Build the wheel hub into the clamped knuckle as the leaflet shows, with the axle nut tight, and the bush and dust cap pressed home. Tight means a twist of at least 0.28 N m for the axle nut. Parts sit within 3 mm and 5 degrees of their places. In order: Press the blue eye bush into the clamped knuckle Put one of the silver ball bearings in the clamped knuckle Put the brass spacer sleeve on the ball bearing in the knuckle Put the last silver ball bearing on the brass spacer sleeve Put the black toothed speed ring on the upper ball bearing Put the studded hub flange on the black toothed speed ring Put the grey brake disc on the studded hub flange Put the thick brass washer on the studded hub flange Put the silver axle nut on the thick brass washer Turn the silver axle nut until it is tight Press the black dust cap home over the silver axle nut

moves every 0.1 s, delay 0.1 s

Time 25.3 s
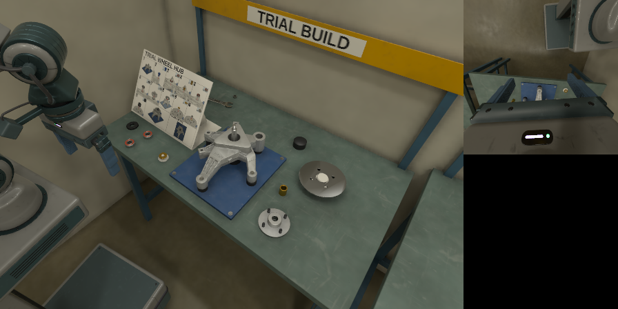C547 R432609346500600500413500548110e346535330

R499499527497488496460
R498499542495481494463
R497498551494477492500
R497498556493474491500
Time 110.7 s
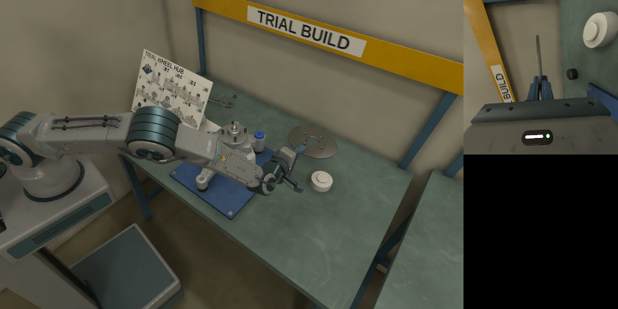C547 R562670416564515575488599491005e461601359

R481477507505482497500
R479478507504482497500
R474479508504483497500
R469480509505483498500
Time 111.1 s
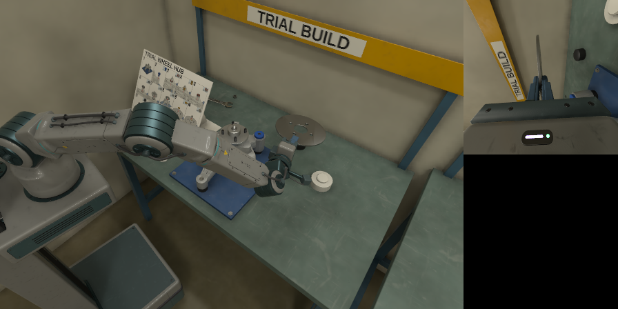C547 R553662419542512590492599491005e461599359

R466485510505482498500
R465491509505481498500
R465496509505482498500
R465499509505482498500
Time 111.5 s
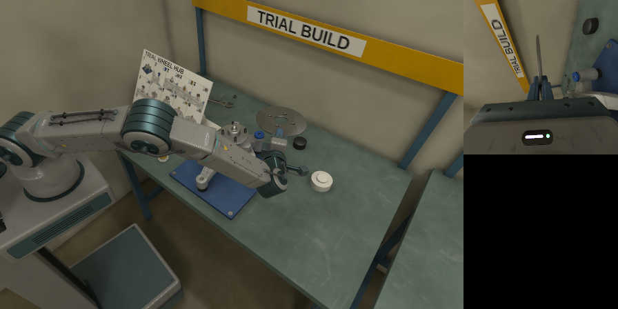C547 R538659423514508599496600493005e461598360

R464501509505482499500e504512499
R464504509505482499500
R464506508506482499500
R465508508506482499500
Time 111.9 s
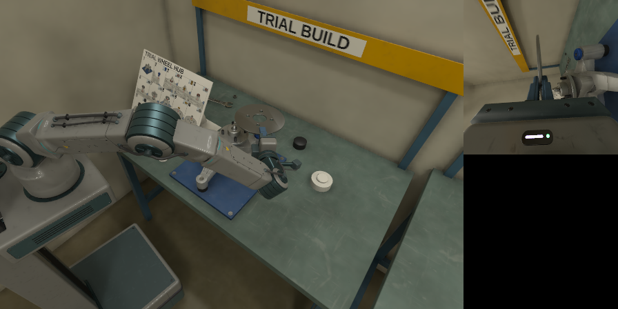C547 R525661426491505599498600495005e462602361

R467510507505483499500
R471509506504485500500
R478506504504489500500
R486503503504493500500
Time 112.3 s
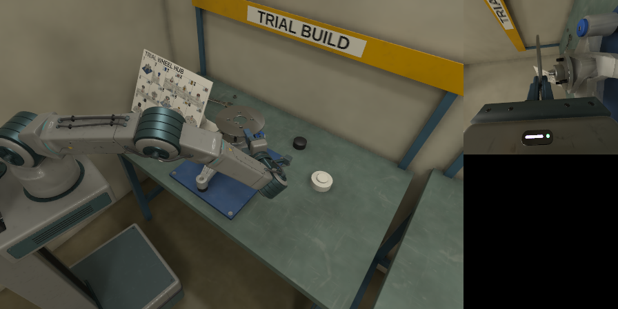C547 R513665429470503595500600497005e464607364

R493500502
R496499501503499501500
hold
R500498500504499502500
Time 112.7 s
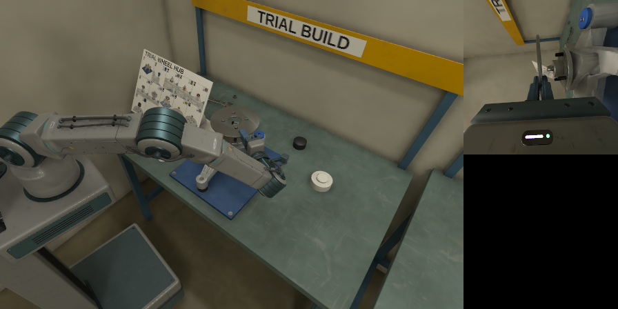C547 R512666429467502594501600498005e464607365

hold
hold
R499497500503501501500
hold
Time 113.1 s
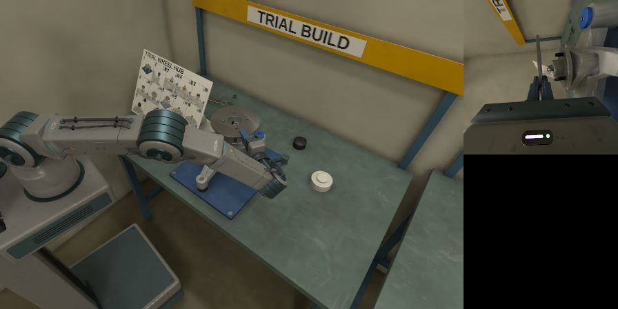C547 R512666429467500594500600499005e464608365

R499501499
R499509499
R499515499
R499517500
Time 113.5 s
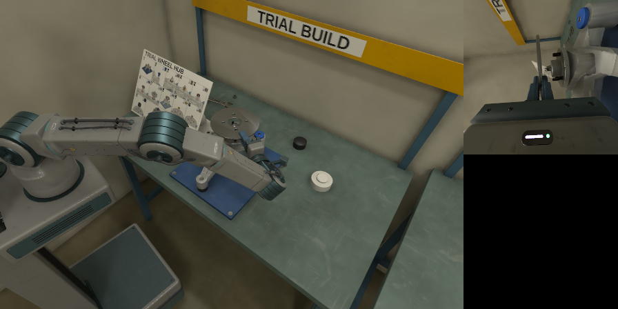C547 R512670429467500594500600499005e465611365

R499514500
R499512500
R499510500
R500510500
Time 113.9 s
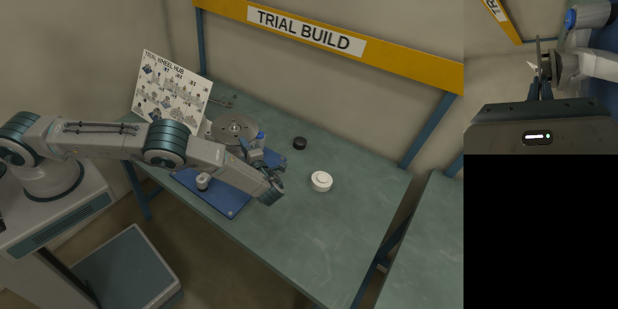C547 R512675429467499594499600501005e466617365

R500512499
R501509499
R500507499
hold
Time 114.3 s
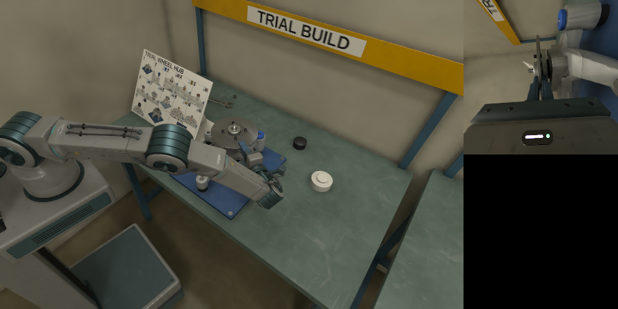C547 R512680429467500594500600501005e466621366

hold
hold
R500499500503500501500
hold
hold
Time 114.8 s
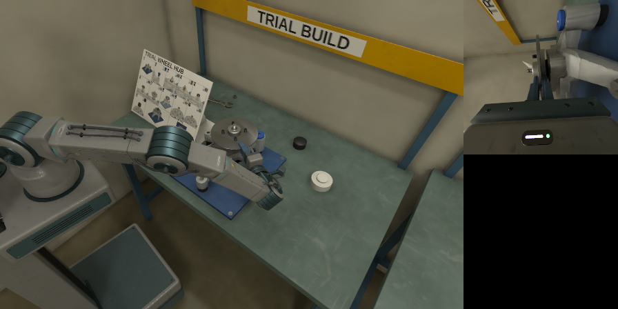C547 R512680429467499594500600501005e466622366

hold
R500500500499500500515
hold
hold
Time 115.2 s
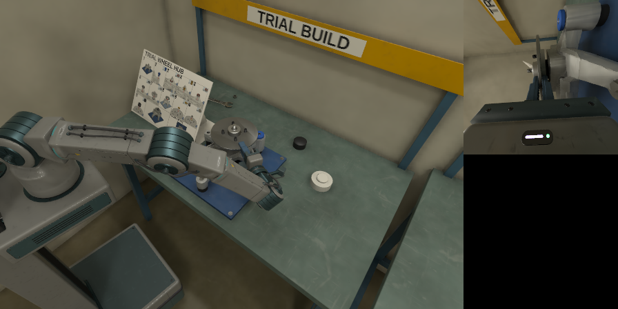C547 R512680429466500594500600500020e466621366

hold
R501500495
R505500483499501500500
R509495474
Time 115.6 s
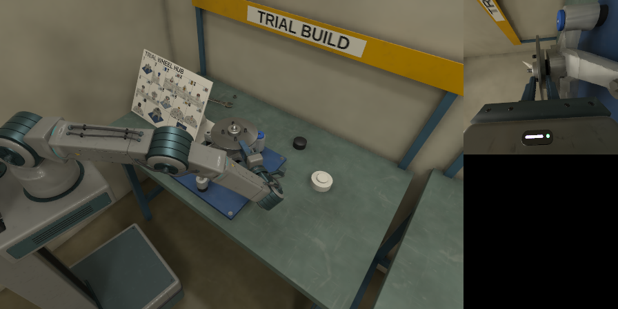C547 R512680428467500594500600500020e466622365

R510482473500500500500
R507467481
R503454495
R498448510500500500538
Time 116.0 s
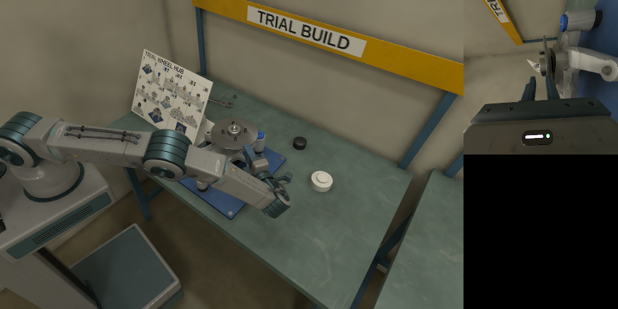C547 R515672418467500594500600500020e465615362

R495450525500501500500
R494455535500502501500e490455510
R493458541500503501500e490459512
R493460542500503501500e489463513
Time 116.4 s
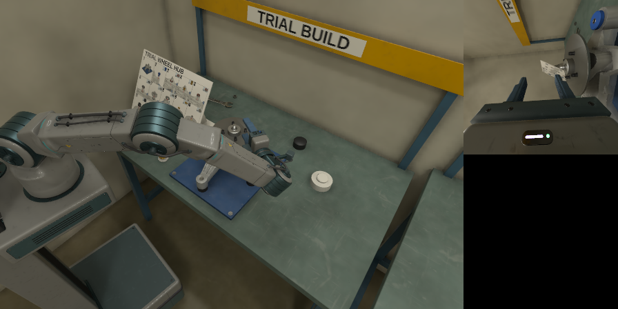C547 R514652429469500595499600500058e461597365

R493461543500503501500
R492462544500503501500
R491463544500503501500
R489465545499503501500
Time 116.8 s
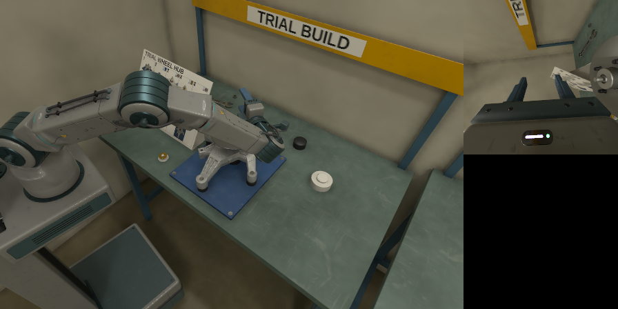C547 R511636447473499596498600500058e457584372

R488467546499503501500
R486470548498504501500
R483475549496505501500
R480481549493505500500
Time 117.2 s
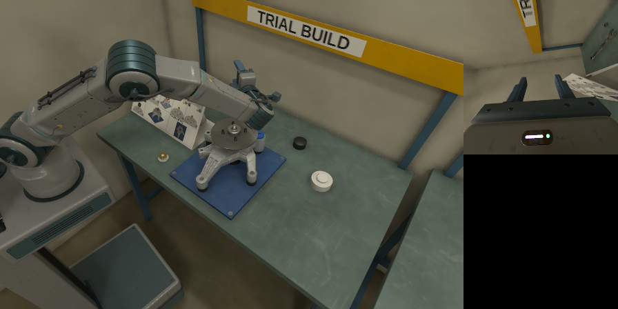C547 R506623466478501598496600498058e450572381

R476487550492505500500
R473493549492506500500e479475519
R470498548491507500500e478476519
R466503545489507499500e474476520
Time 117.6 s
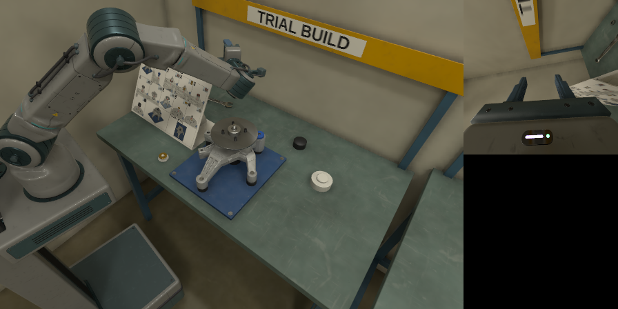C547 R496619486486511598495599488058e442562389

R462510541485507497500e470476522
R459517536482507496500
R457522528481507495500
R455528520479508494500
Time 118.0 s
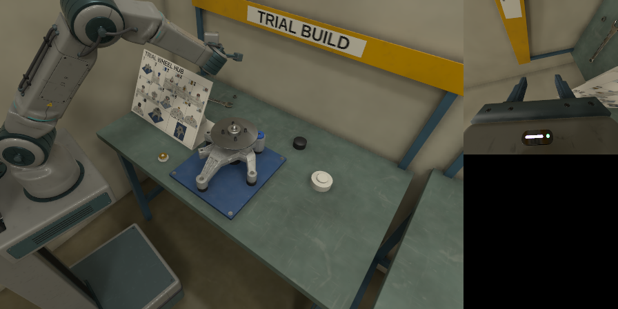C547 R481623503496532595497595468058e429552398

R454533510477507491500
R455537499475507489500
R459540488474507488500
R462540479474507487500
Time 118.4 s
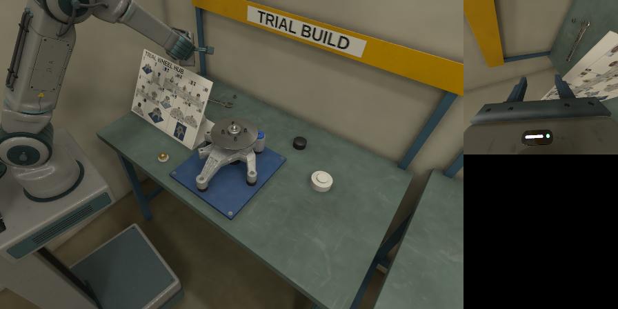C547 R463637506511560579503579439058e415545404

R466540470474506486500e478491506
R469539464475506485500e485494505
R474538459476506485500e488497509
R476537457477507485500e486500516
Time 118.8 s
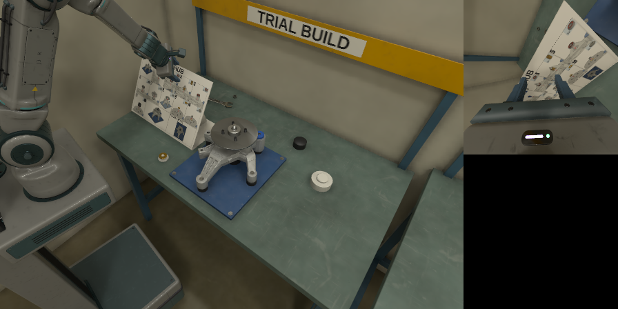C547 R449652494531580552509552415058e407542407

R479537454478508485500e489503521
R482537454481507485500
R485539456483507486500
R486542460486507488500
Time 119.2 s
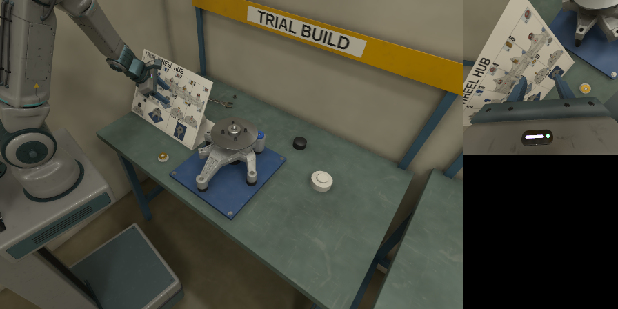C547 R440669473554582522507521403058e405545417

R487546466489507490500
R487548469492507492500
R488550471493506493500
R489550473494506493500
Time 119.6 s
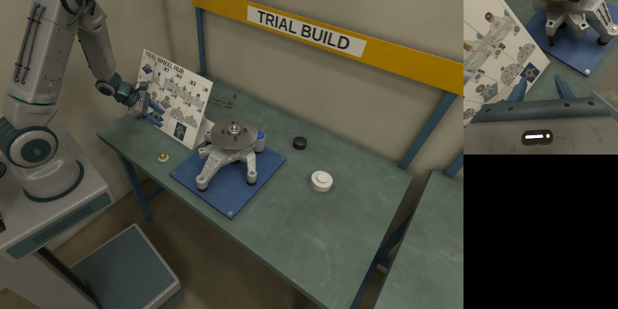C547 R435686461564577507501509400058e412559435

R489548475494506493500
R491542478495505494500
R493532483496503496500
R495521489498502498500
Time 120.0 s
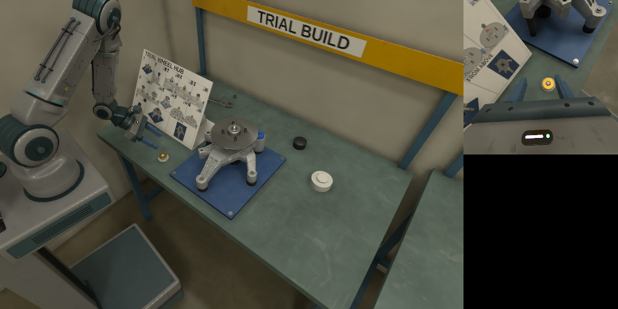C547 R431704452571571497494501400058e414580452

R497509495499501499500
R499502498
hold
hold
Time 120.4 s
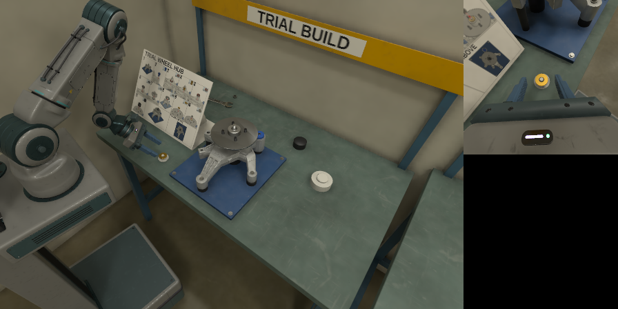C547 R430708450572569495493500400058e414583454

R505508500
R509517500
R511520499
R510518499
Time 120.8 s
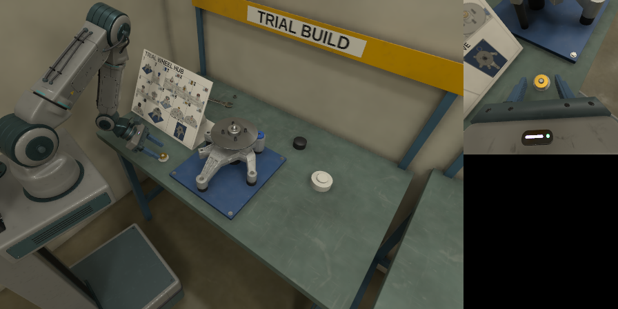C547 R433713450572569495493500400058e417588455

R507512499
R504508499
R502503500
hold
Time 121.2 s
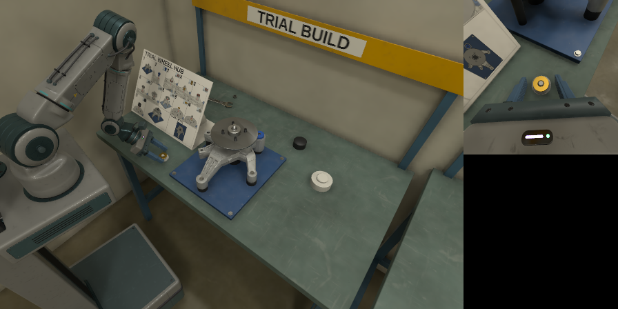C547 R435717449572569495493500400058e418592456

hold
R500500500500501500460
R500500500500501500460
R500500500500500500460
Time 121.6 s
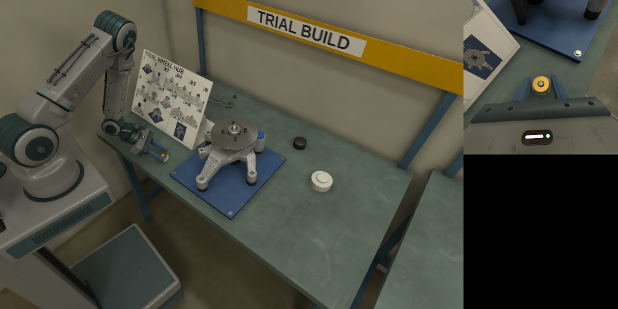C547 R435717449572569494492500400033e418592456

R500500500500500500490
R500498500500500500490
R500487500500500500490
R502473499
R508459499500501500500
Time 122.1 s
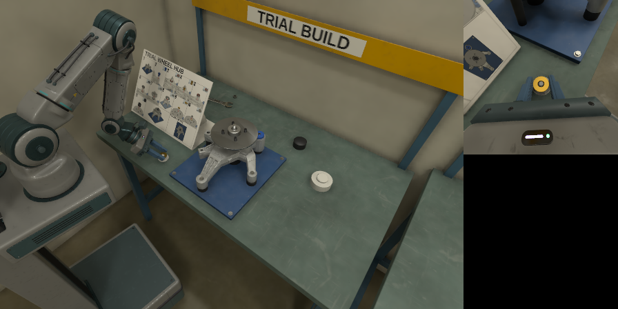C547 R435714449572569495493500400033e417586454

R514451499500502500500e496448467
R520446499500503500500e494444460
R523446498500504500500e490446457
R525446498500504499500e486450455
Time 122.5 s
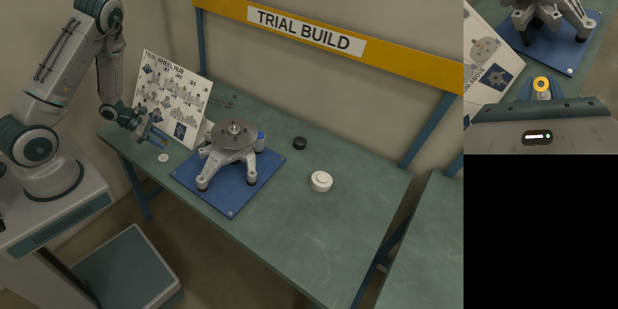C547 R441694449571570493489500401033e415564439

R527448498499504499500
R532451498499504500500
R538456498500504500500
R546468499500504500500
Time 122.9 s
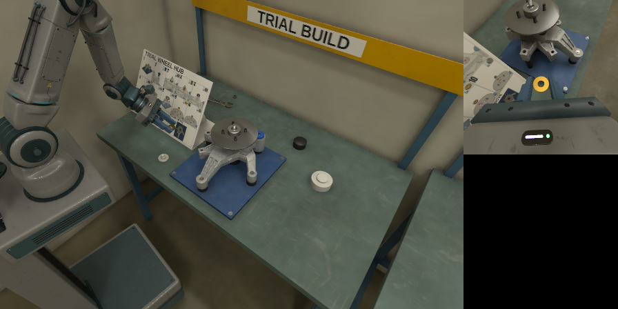C547 R453673448571570488484500401033e409549421

R553480498500504499500
R557491498500504499500
R558497498500503500500
R557500498500503500500
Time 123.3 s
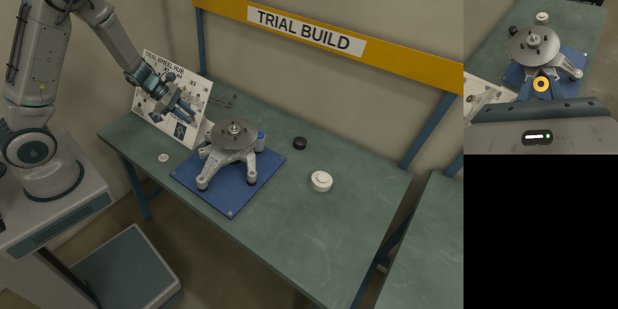C547 R475665447570569484478500402033e414549417

R553501498501503500500
R542500499501502499500
R529500499500501499500
R514500500
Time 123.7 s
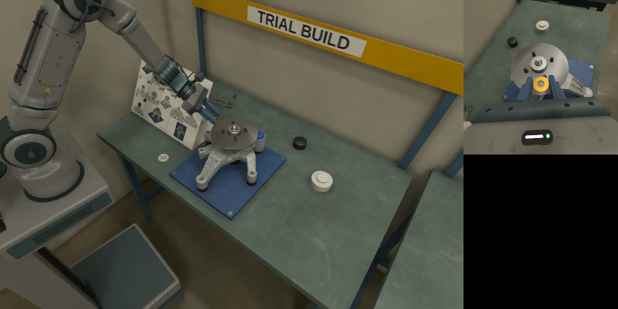C547 R494666446570570482475500403033e421553417

hold
R500500500
hold
R500500500
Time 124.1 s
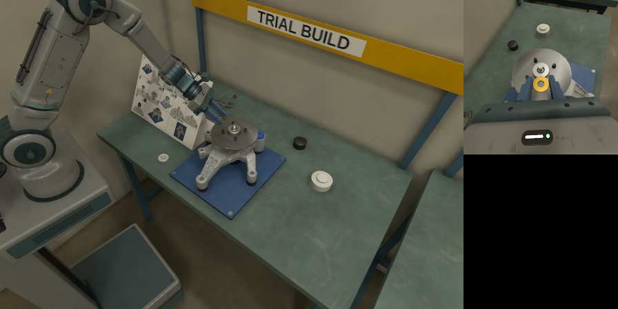C547 R497666446570569481475500403033e422554417

hold
R505500499
R514500496
R523501494
R527501493
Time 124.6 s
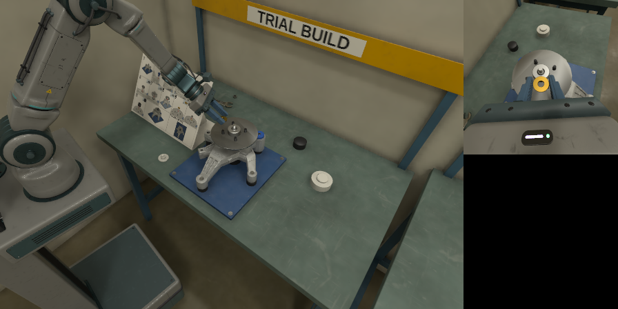C547 R500666445570569481475500403033e424555416

R524504494
R515509496501500500500
R506513498
R501513500
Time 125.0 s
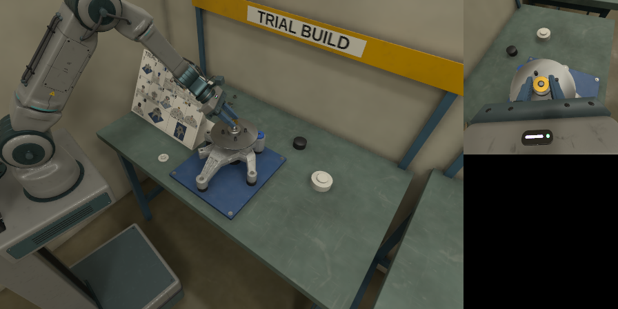C547 R508669443570569482474500403033e428558416

R499511500
R500506500
hold
hold
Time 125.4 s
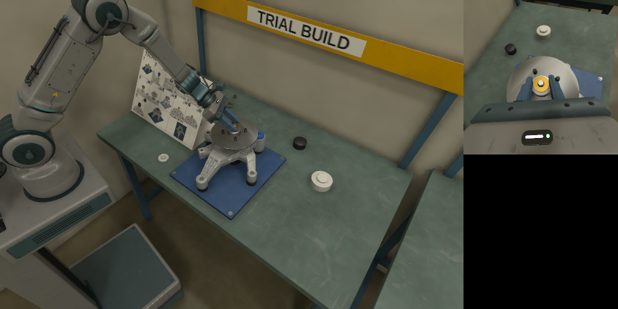C547 R508672443570569482474500403033e430560417

R500500500500500500525
hold
hold
hold
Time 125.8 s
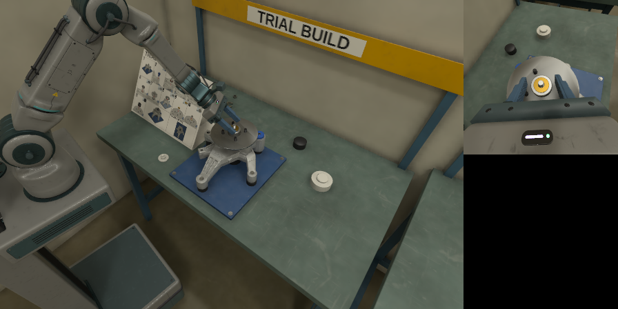C547 R508672443570569482474500403058e430560417

R499498500
R497490501
R495481501e492488491
R492469502
R492462501
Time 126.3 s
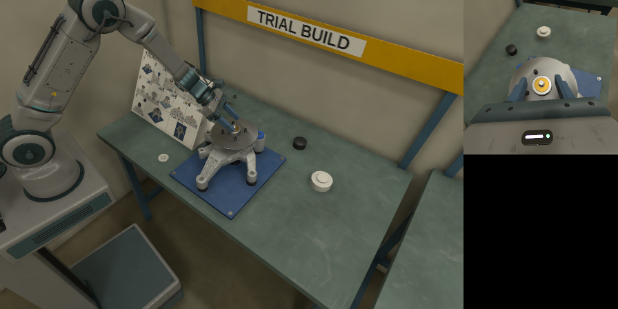C547 R507667443570569482474500403058e426556414

R494459502
R497462501
R500470500
R500479500
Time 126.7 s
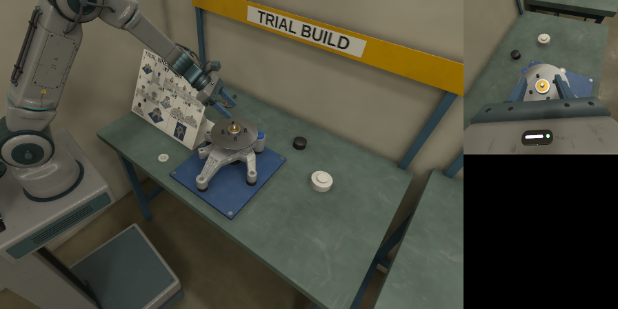C547 R505651444570569482475501403058e418548409

R500489500
hold
hold
hold
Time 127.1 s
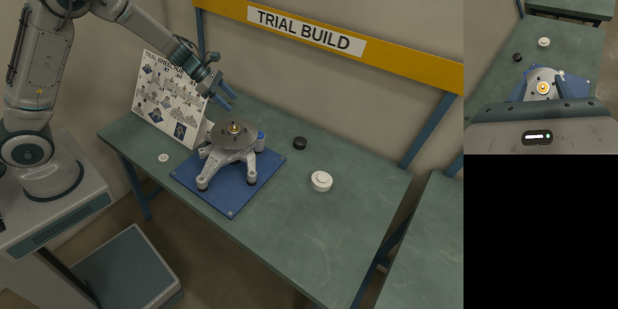C547 R505647444570570482474500403058e417547408

B503500500
B512500500
B526500500
B540500500
